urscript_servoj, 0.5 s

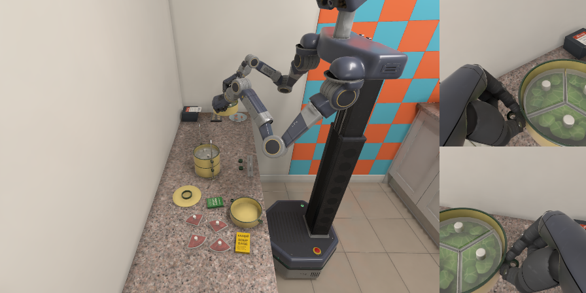R joints 75 47 -66 114 55 -77 39, 483 -246 319, 10 47 -88, 98 -20 1, 0, tips 16 36 124, 16 55 125, 7 45 63, -10 42 56, -22 42 51. L joints 6 47 -47 94 32 -79 51, 513 -89 317, -10 -46 -88, -98 20 0, 0, tips 17 -37 124, 17 -57 125, 6 -45 63, -10 -43 56, -22 -42 51. Torso joints 710. Base. Camera 474 1012 872, 4 -81 -58, -100 -3 -3
servoj([1.3131, 0.8226, -1.1551, 1.9875, 0.9620, -1.3497, 0.6873]) # right
rq_move(255) # right
set_thumb([0.016, 0.036, 0.124]) # right
set_index([0.016, 0.055, 0.125]) # right
set_middle([0.007, 0.045, 0.063]) # right
set_ring([-0.010, 0.042, 0.056]) # right
set_little([-0.022, 0.042, 0.051]) # right
servoj([0.1091, 0.8287, -0.8185, 1.6371, 0.5619, -1.3725, 0.8854]) # left
rq_move(255) # left
set_thumb([0.017, -0.037, 0.124]) # left
set_index([0.017, -0.057, 0.125]) # left
set_middle([0.006, -0.045, 0.063]) # left
set_ring([-0.010, -0.043, 0.056]) # left
set_little([-0.022, -0.042, 0.051]) # left
set_torso([0.710])
set_base([0.000, 0.000, 0.0000])

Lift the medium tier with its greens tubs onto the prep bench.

servoj([1.6528, 0.6649, -1.2073, 2.1360, 0.8775, -1.4297, 0.6535]) # right
set_thumb([0.017, 0.051, 0.119]) # right
set_index([0.019, 0.040, 0.119]) # right
set_ring([-0.010, 0.043, 0.056]) # right
set_little([-0.021, 0.042, 0.051]) # right
servoj([-0.0426, 0.9138, -0.8408, 1.4453, 0.6973, -1.2434, 0.7539]) # left
set_thumb([0.016, -0.052, 0.119]) # left
set_index([0.018, -0.042, 0.119]) # left
